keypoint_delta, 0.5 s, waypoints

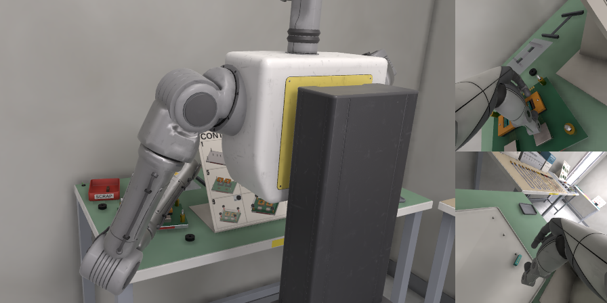R 364 508 1514, 0 100 0, 81 0 -58, 21, tips 16 25 122, 17 76 124, 7 47 80, -11 43 71. L -169 553 1184, 0 100 0, 25 0 -97, 21, tips 15 -25 122, 17 -78 123, 7 -47 75, -11 -44 67. Base. Camera 589, 1 30 96, 100 -4 0

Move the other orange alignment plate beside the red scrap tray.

R500500500496500503504500498t500500500i500500500m500500500r500500500 L494497497508499520515499492t501490497i502510497m500499496r500498495 B500500500
